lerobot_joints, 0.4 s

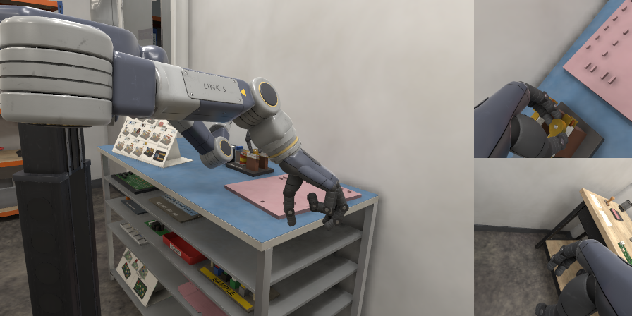R joints 65 98 -94 113 64 -60 58, 493 -240 175, 0 0 -100, 100 0 0, 49, tips 15 14 125, 24 79 126, 6 78 125, -10 40 66, -21 40 60. L joints 29 47 44 86 -3 -96 -50, 414 585 111, 1 1 -100, -93 -36 -2, 20, tips 18 -30 124, 23 -65 125, 7 -64 126, -10 -43 56, -22 -42 50. Torso joints 618. Base. Camera 366 -797 428, -2 97 -25, 100 3 4
{"right_j1.pos": 64.9, "right_j2.pos": 97.6, "right_j3.pos": -94.1, "right_j4.pos": 113.0, "right_j5.pos": 64.2, "right_j6.pos": -60.1, "right_j7.pos": 57.7, "right_grip.pos": 51, "right_thumb_x.pos": 15.0, "right_thumb_y.pos": 14.4, "right_thumb_z.pos": 124.5, "right_index_x.pos": 23.9, "right_index_y.pos": 78.7, "right_index_z.pos": 125.6, "right_middle_x.pos": 5.9, "right_middle_y.pos": 78.4, "right_middle_z.pos": 125.4, "right_ring_x.pos": -10.2, "right_ring_y.pos": 39.8, "right_ring_z.pos": 66.5, "right_little_x.pos": -21.1, "right_little_y.pos": 39.6, "right_little_z.pos": 59.7, "left_j1.pos": 29.4, "left_j2.pos": 46.7, "left_j3.pos": 44.0, "left_j4.pos": 85.6, "left_j5.pos": -2.5, "left_j6.pos": -95.5, "left_j7.pos": -50.1, "left_grip.pos": 21, "left_thumb_x.pos": 18.5, "left_thumb_y.pos": -29.8, "left_thumb_z.pos": 123.9, "left_index_x.pos": 23.4, "left_index_y.pos": -64.7, "left_index_z.pos": 125.1, "left_middle_x.pos": 6.5, "left_middle_y.pos": -64.2, "left_middle_z.pos": 125.7, "left_ring_x.pos": -10.0, "left_ring_y.pos": -43.1, "left_ring_z.pos": 55.5, "left_little_x.pos": -21.9, "left_little_y.pos": -41.7, "left_little_z.pos": 50.5, "t1.pos": 617.7, "forward.pos": 0.0, "left.pos": 0.0, "turn_left.pos": 0.0}

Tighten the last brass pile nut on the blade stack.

{"right_j1.pos": 64.8, "right_j2.pos": 97.6, "right_j3.pos": -94.1, "right_j4.pos": 112.9, "right_j5.pos": 64.2, "right_j6.pos": -60.1, "right_j7.pos": 57.6, "right_grip.pos": 51, "right_thumb_x.pos": 15.1, "right_thumb_y.pos": 14.2, "right_thumb_z.pos": 124.5, "right_index_x.pos": 23.9, "right_index_y.pos": 78.7, "right_index_z.pos": 125.5, "right_middle_x.pos": 5.8, "right_middle_y.pos": 77.5, "right_middle_z.pos": 125.4, "right_ring_x.pos": -10.3, "right_ring_y.pos": 39.9, "right_ring_z.pos": 66.4, "right_little_x.pos": -21.7, "right_little_y.pos": 39.6, "right_little_z.pos": 59.1, "left_j1.pos": 29.7, "left_j2.pos": 47.0, "left_j3.pos": 43.9, "left_j4.pos": 85.3, "left_j5.pos": -2.7, "left_j6.pos": -95.8, "left_j7.pos": -50.3, "left_grip.pos": 37, "left_thumb_x.pos": 16.4, "left_thumb_y.pos": -21.5, "left_thumb_z.pos": 123.9, "left_index_x.pos": 23.1, "left_index_y.pos": -73.4, "left_index_z.pos": 125.0, "left_middle_x.pos": 6.5, "left_middle_y.pos": -72.3, "left_middle_z.pos": 125.7, "left_ring_x.pos": -9.9, "left_ring_y.pos": -40.6, "left_ring_z.pos": 58.0, "left_little_x.pos": -21.4, "left_little_y.pos": -40.2, "left_little_z.pos": 53.5, "t1.pos": 617.7, "forward.pos": -0.1, "left.pos": 0.1, "turn_left.pos": 0.0}
